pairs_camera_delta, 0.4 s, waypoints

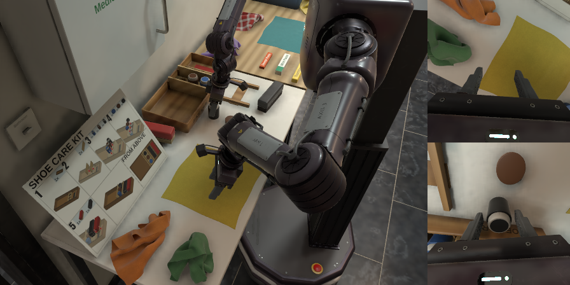R 0 -134 1438, -18 64 75, -16 73 -66, 58. L -1 125 1083, -35 63 70, 2 -74 67, 59. Base. Camera 1781, 0 -67 -74

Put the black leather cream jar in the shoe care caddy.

R: position x=+0 y=+0 z=+1 grip=-4 | base forward=+0 left=+0 turn_left=+0.0
